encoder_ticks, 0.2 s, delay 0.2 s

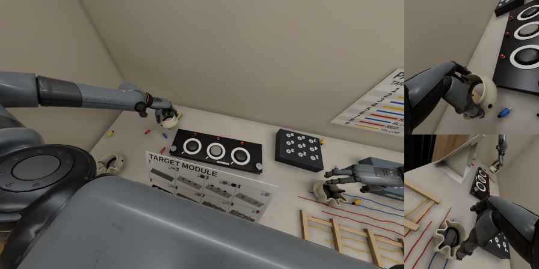R joints 44 102 -91 84 -24 63 52, 391 -469 133, 0 0 -100, 8 100 0, 96, tips 17 -13 122, 29 102 125, 6 107 125, -13 40 67. L joints 64 96 -97 118 87 -16 -6, 504 333 119, 0 1 -100, -78 63 0, 54, tips 16 1 124, 28 -94 126, 6 -45 64, -14 -43 57. Torso joints 729. Base. Head 17 57. Camera 117 20 670, 52 16 -84, 29 -96 0
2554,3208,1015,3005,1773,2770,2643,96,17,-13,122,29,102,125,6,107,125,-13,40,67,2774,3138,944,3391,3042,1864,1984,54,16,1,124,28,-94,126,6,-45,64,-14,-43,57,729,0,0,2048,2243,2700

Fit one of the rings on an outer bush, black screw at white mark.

2553,3206,1014,3004,1774,2769,2641,96,17,-13,122,30,106,123,6,107,125,-13,40,66,2756,3128,939,3478,2836,1853,2145,39,19,-20,125,27,-77,127,6,-45,64,-13,-43,57,730,0,0,2048,2243,2700
